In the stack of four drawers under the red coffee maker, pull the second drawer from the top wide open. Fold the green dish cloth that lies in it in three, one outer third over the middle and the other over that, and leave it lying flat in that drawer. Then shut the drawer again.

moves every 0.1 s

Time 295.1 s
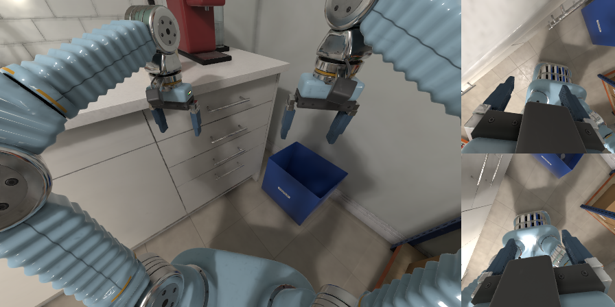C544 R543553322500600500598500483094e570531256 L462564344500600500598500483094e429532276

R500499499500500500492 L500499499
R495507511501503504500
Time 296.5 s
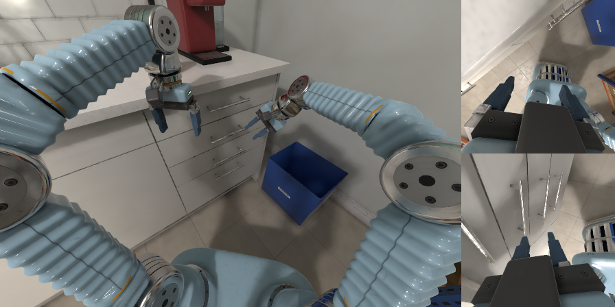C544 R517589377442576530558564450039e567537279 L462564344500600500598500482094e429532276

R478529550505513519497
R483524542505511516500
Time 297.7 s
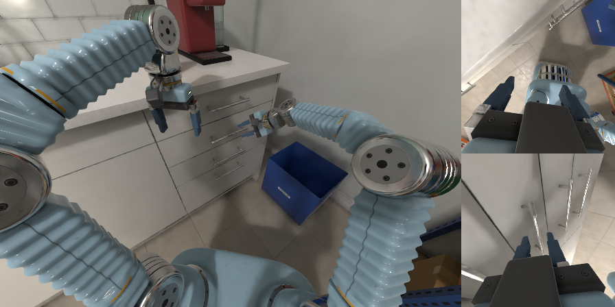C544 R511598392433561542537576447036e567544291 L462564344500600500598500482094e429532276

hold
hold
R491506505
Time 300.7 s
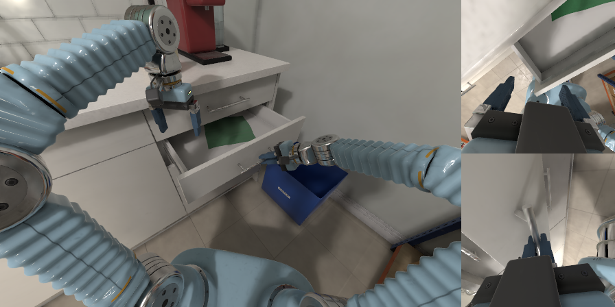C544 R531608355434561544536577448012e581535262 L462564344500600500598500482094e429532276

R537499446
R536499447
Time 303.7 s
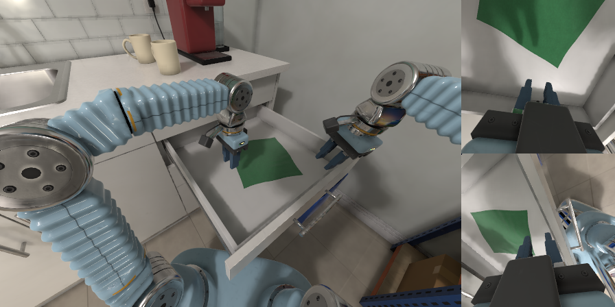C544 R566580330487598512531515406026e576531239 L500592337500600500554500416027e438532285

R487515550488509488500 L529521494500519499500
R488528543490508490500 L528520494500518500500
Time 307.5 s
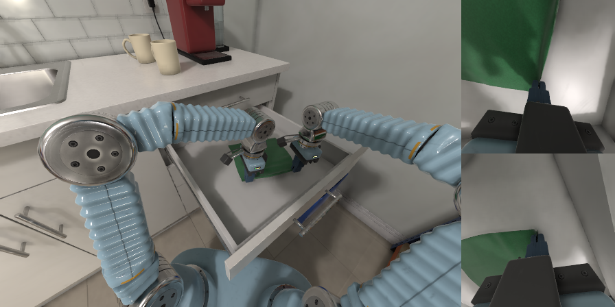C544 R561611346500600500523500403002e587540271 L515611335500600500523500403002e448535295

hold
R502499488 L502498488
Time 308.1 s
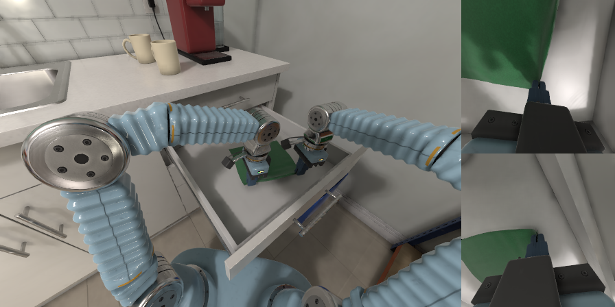C544 R562608341500600500523500403002e586538265 L516608330500600500523500403002e447534292

R495481519495500498500e504513531 L495480520495500498500
R494483525492500498500 L493483526492500498500
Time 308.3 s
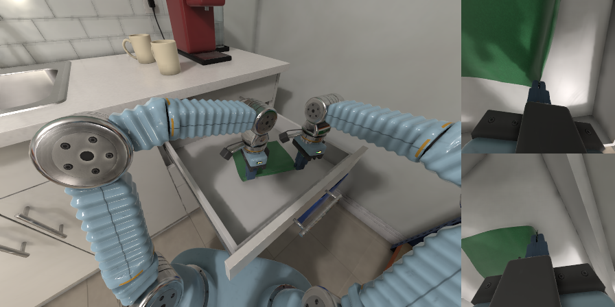C544 R561605345501600496523496403002e586540270 L515604334501600496523496403002e447534293

R493486527491500498500 L492486527491500498500
R492492528489500497500 L492492529489500498500
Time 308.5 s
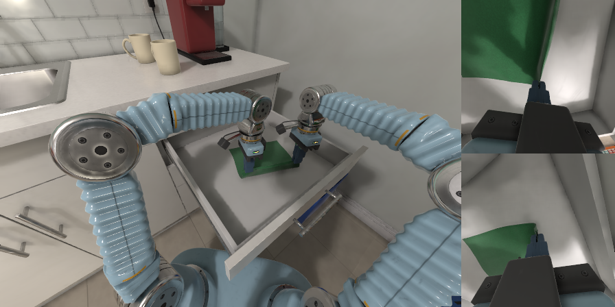C544 R560602350502599490523490403002e586544279 L514602340502599489523489403002e448536297

R493498528488500496500 L492498529488500497500
R493506527487500496500 L493506528488500497500
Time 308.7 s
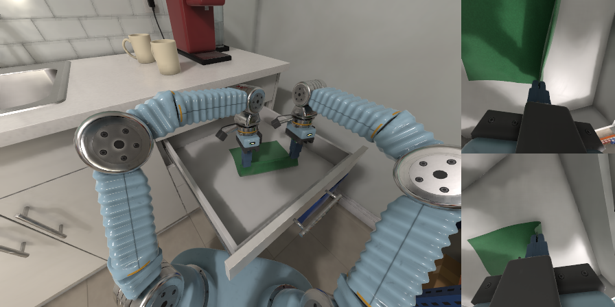C544 R559602354503599484523483404002e584548289 L513602344504599483523483404002e450538302

R494511524487500496500 L493511525488500497500
R494516519488500496500 L495516520488500497500
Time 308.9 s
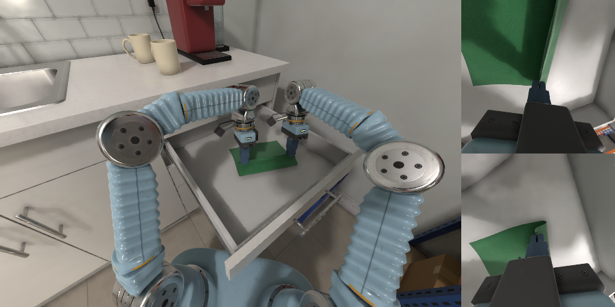C544 R558605360506596473522472406002e580554298 L511604350506596473522473406002e451542307

R495518514490500497500 L496518515489500497500
R497515510492500498500 L497516510492500498500
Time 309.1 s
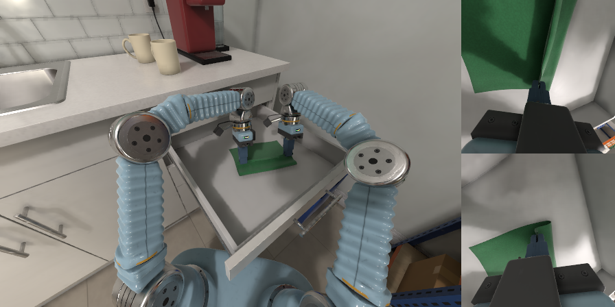C544 R557608363508594467522466408002e576559305 L511608353508594466522466409002e452545312

R499510506495500498500 L498511506495500499500
R499505502 L499505502498500499500
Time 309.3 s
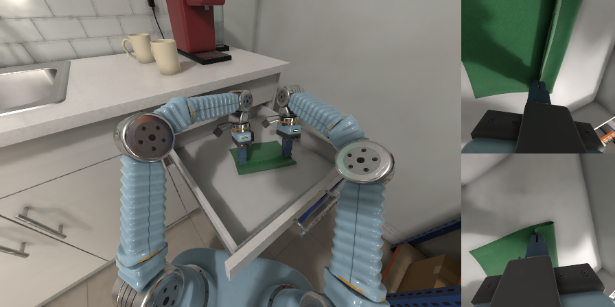C544 R557610364509593464521463410002e574562308 L510610354508593464522463410002e453547315

R499501500
hold
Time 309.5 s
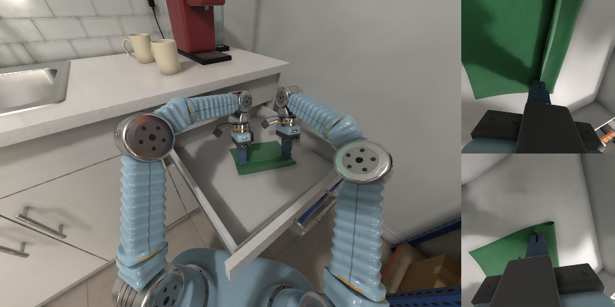C544 R556611364509593464521463410002e574563309 L510611354509593464521463410002e453547315

hold
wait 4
R500498498
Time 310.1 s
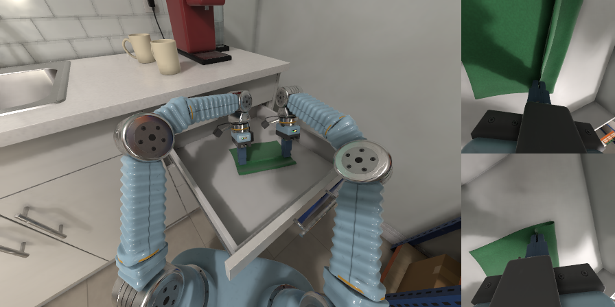C544 R556611364509593464521463410002e574563309 L510611354509593464521463410002e453547315

hold
hold
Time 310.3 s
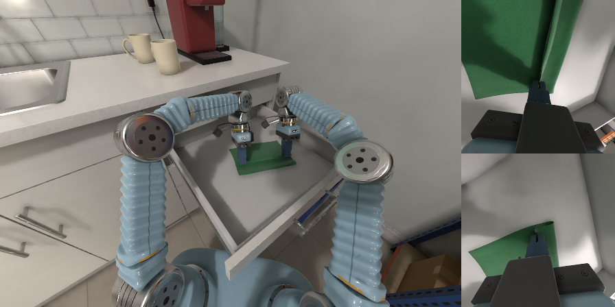C544 R556610364509593464521463409002e574562308 L510610354509593464521463410002e453547315

R500499499499500500500
hold
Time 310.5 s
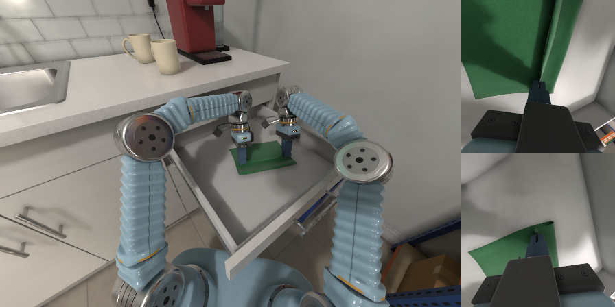C544 R556610364509593464521463410002e574563308 L510610354509593464521463410002e453547315

R500499500500500500518 L500499500500500500518
hold
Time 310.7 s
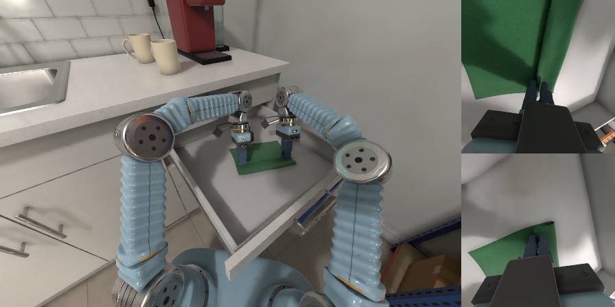C544 R556611364509593464521463410015e574563309 L510611354509593464521463410018e453547315

hold
hold
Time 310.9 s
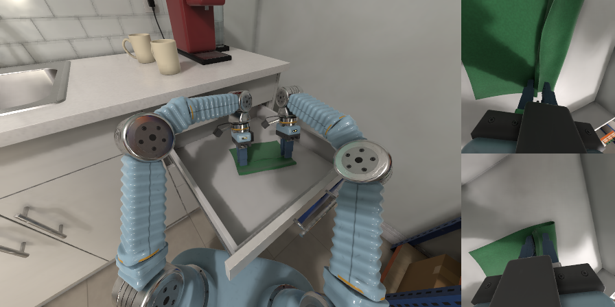C544 R557611364509593464521463410020e574563309 L510611354509593464521463410020e453547315

R498495506503500501506 L498495507503500501506
R495490519507500502500 L494489520508500503500
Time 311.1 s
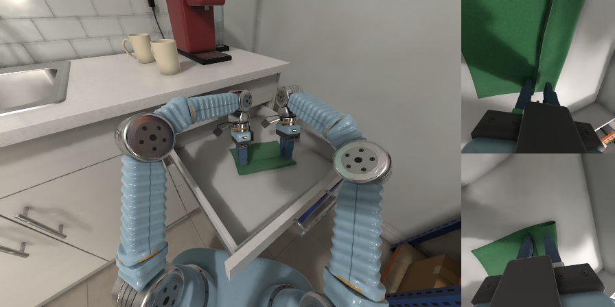C544 R556610366508594466521465409026e573563309 L510610356508594466522465409026e453547315

R493486530512500503500 L492485531512501506500
R491486536516500504500 L491485535515501510500
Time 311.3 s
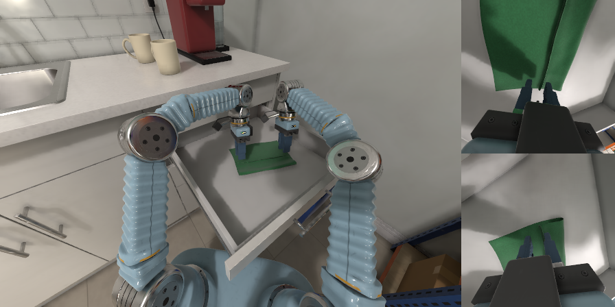C544 R555607372506596473522473406026e571564310 L508607362504596474522473406026e454548316

R492487537519500504500 L491487535516501512500
R491488538519500504500 L491488535516501512500
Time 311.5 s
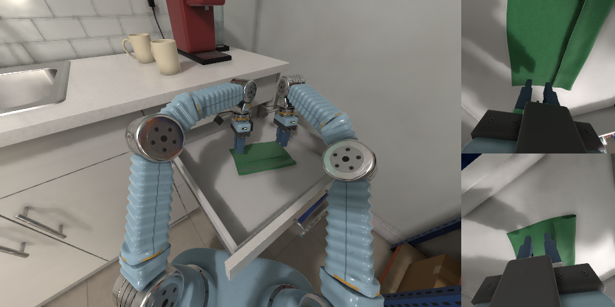C544 R553605379503599485522485404026e569564311 L507605369496599484524485404026e458548316

R493489532516500504500 L492489530514501510500
R494492524512499503500 L494491523511501508500
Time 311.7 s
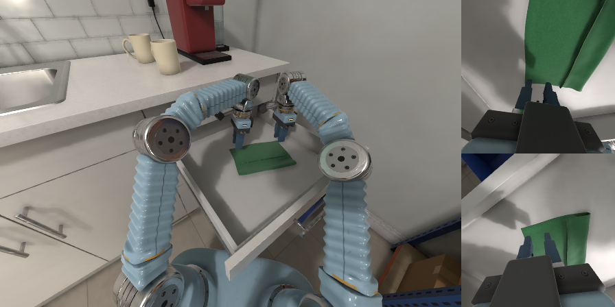C544 R552604385501600495523495403026e567565312 L505603375490599492524495403026e461549317

R497494514508499501500 L496494513507501505500
hold
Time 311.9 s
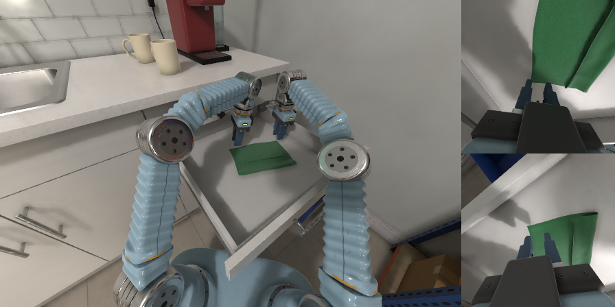C544 R551603388500600499523499403026e566565312 L505602377487599496523499403026e462549317

hold
R500498499
hold
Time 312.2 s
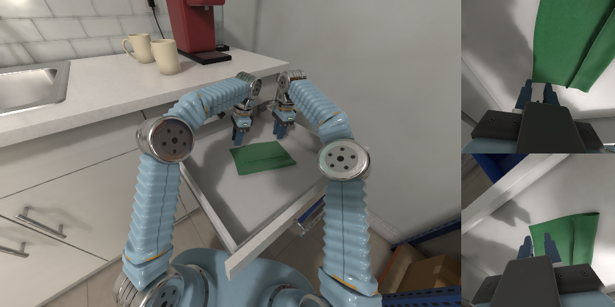C544 R552603388501600500523500403026e566565312 L505602377487599496523500403026e462549317

R499500499 L500500500
R498510501 L499510501
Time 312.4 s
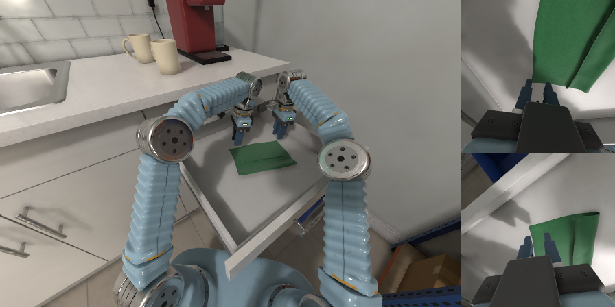C544 R551603388501600500523500403026e566565312 L505603377487599497523500403026e462549317

R497520503e508508504 L497520502500499500500
R497524504 L497524502
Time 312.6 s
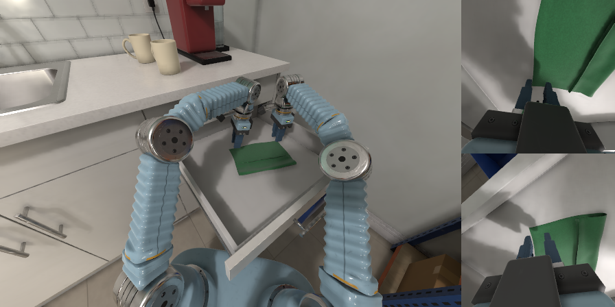C544 R551608389501600500523500403026e567566312 L504608378487599496524500403026e462550317

R497521503500499501500 L498521502
R498515501 L499516501
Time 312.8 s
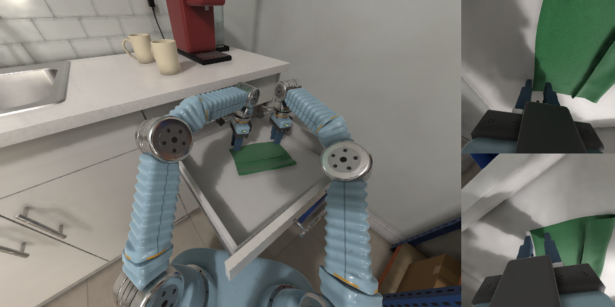C544 R550612390500600500524500403026e569567313 L504612378487599496524500403026e461550318

R499511500 L499511500
R499506499 L499505499
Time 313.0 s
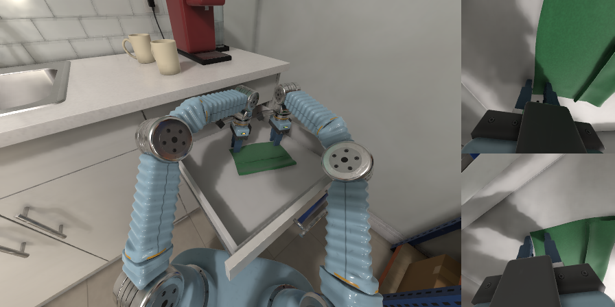C544 R550614390500600500524500403026e570567313 L504614378487599496524500403026e461551318

R500502499501500500492 L500502499501500500492
R500502498 L500502498
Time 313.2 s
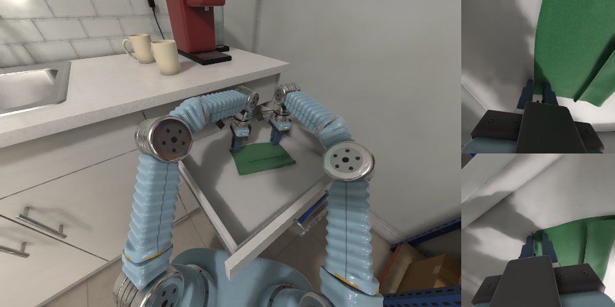C544 R550614390500600500524500403018e570567313 L504614378487599497524500403018e461551318

R501502497500500500491 L500502497500500501478
R501502496499500500491 L500502496
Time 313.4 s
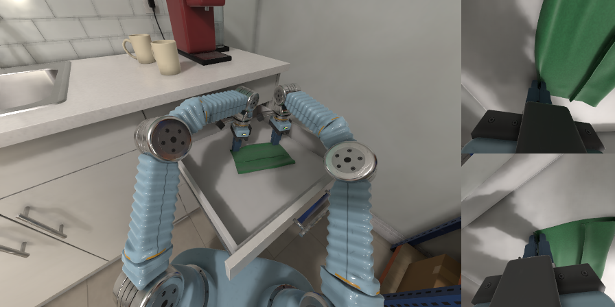C544 R550614389500600500524500403008e571567313 L504614378487599497524500403002e461550318

R501502496500500500495 L500502496
R501502495 L501502495
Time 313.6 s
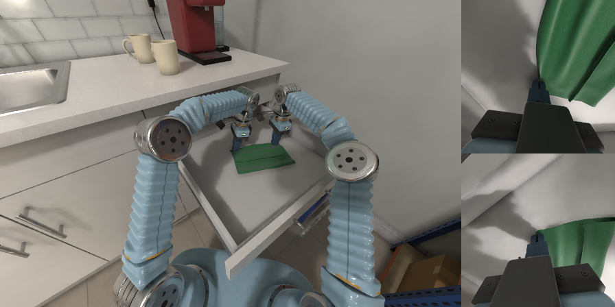C544 R550614389500600501524501403002e571566312 L504614377486599497524500403002e461550318

R501502495 L501501495500500500500
R501501497
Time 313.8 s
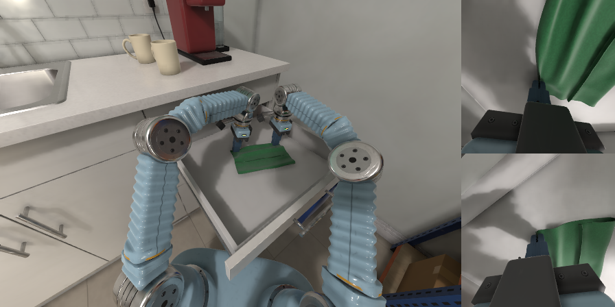C544 R551614388500600501524501403002e572565311 L504614377487599497524500403002e461550317

R501499498 L500499498
R501494498 L500494498
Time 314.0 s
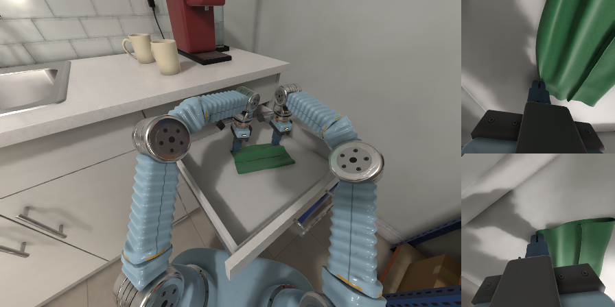C544 R551614388500600500524500403002e572565311 L504613376487599497524500403002e461549317

R501489498 L500489497
R500488498 L500488498
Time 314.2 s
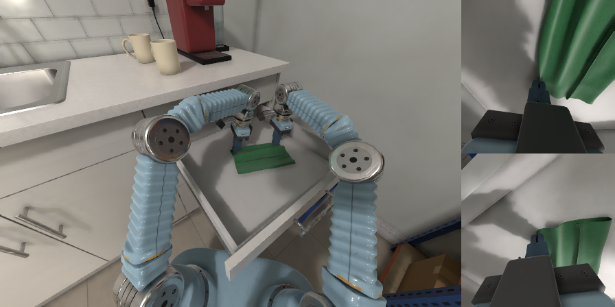C544 R551612387500600500524500403002e572565311 L504611376487599497524500403002e461549317

hold
hold
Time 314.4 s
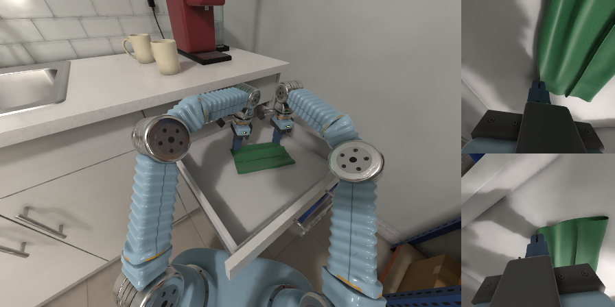C544 R551611387500600500524500403002e572564310 L504611376486599497524500403002e461549316

L500499499
hold
R501493495 L501493495
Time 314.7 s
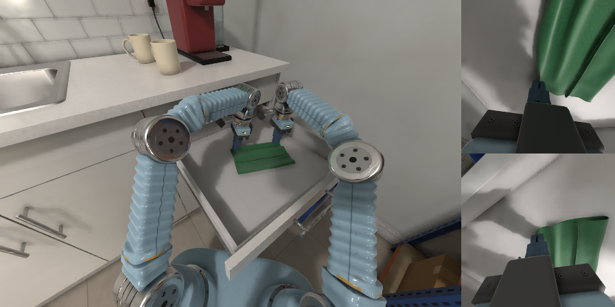C544 R551611387500600500524500403002e572564311 L504611376486599497524500403002e461549316

R503483489501500500500 L503484489501500500500
R505476481504500501500 L504477481504500501500
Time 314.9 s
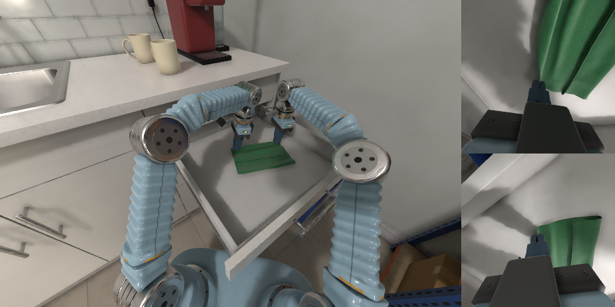C544 R551608385500600501524501403002e573563309 L505607373486599498524501403002e460548315

R506476476507500502500 L505477476507500502500
R507481473510500503500 L506481473510500503500
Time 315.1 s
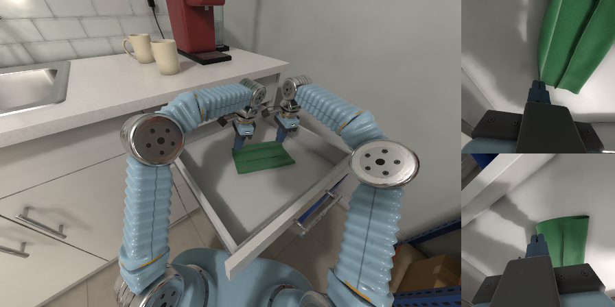C544 R553604380499600507524507403002e577557303 L506603369485599503524506403002e459544311

R507485472512500503500 L507485472512500503500
R507490471514500504500 L507491472514500504500
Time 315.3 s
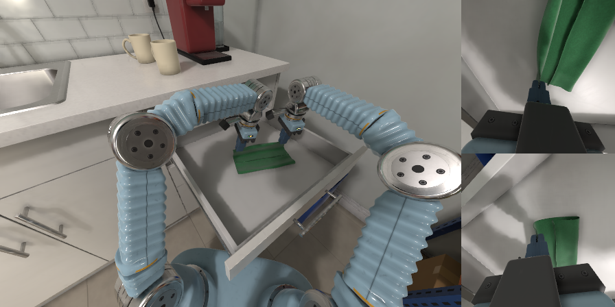C544 R554601375497599515524515404002e582551294 L507601364483598511524515404002e458541305

R507496471516500504500 L507497472516500504500
R507503471517500505500 L506503473517500505500
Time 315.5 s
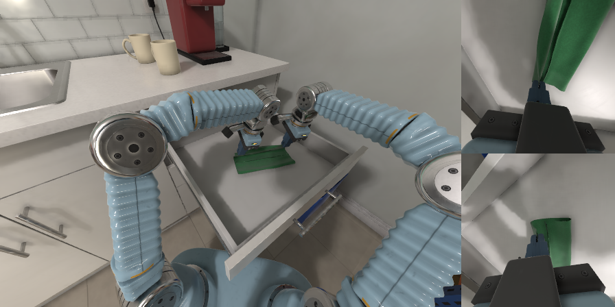C544 R555601370494596526523527406002e586545282 L509601358480595522523526406002e456537300

R506508473517500505500 L506508474517500504500
R505512477516500505500 L505512478516500504500
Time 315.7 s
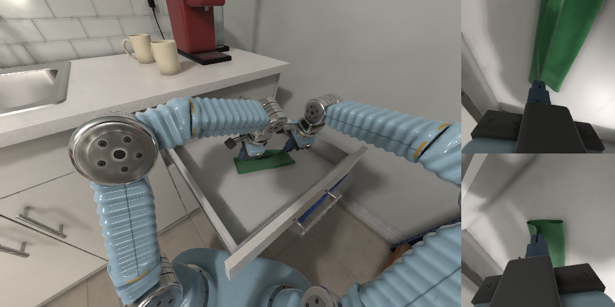C544 R556603365491593537522538410002e587541271 L510603354477592532522537410002e456535295

R505516481515500504500 L504515481516500504500
R503516485513500503500 L503515486513500503500
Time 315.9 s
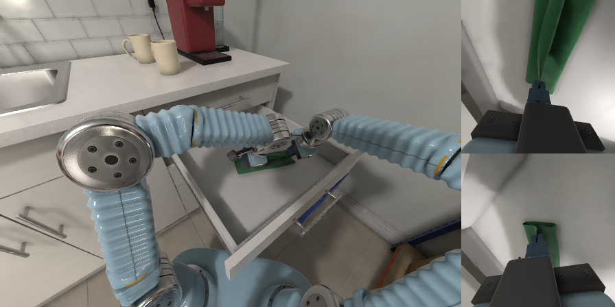C544 R557607362489588545521547414002e586537262 L511606351475587542521547414002e456534292

R502512490510500503500 L502512490509500502500
R501506494 L501507495505500501500
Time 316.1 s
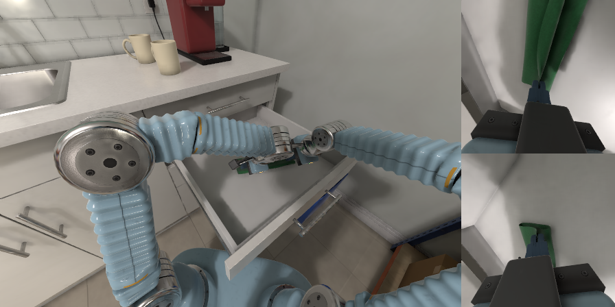C544 R558609360488585551520552417002e585536257 L511609349474585546521552417002e457533291

R501502497502500501500
L500500499501500500500
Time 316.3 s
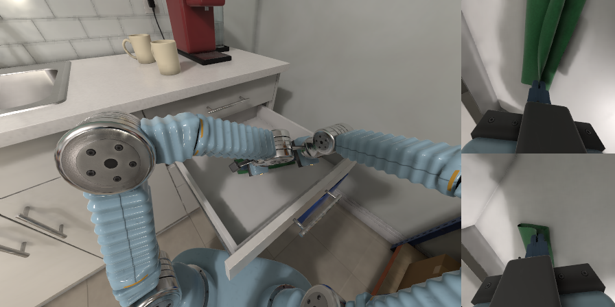C544 R558610360487585551520553418002e585535256 L511609349474584547521553417002e457533291

hold
hold
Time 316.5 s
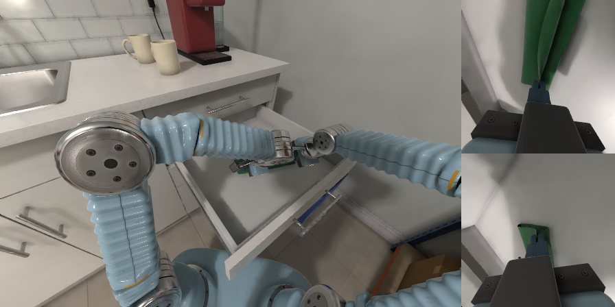C544 R558610360487585551520553418002e585535256 L511609349474584547521553418002e457533291

L499498499
hold
R499498500
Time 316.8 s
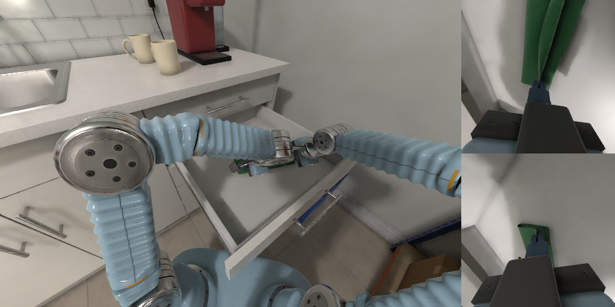C544 R558610360487585551520553418002e585535256 L511609349474584547521553418002e457533291

R498498500
hold
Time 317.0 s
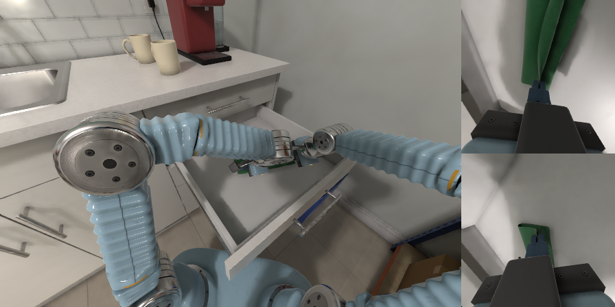C544 R558610360487585551520553417002e585535256 L511609349474584547521553418002e457533291

hold
hold
R500498500501500500518 L500499500500500500518
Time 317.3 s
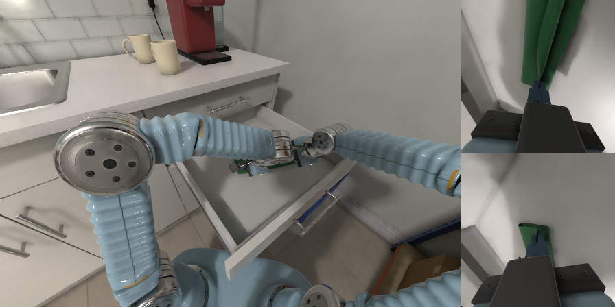C544 R557610360487585551520553417002e585535256 L511609349474584547521553418002e457533291

hold
hold
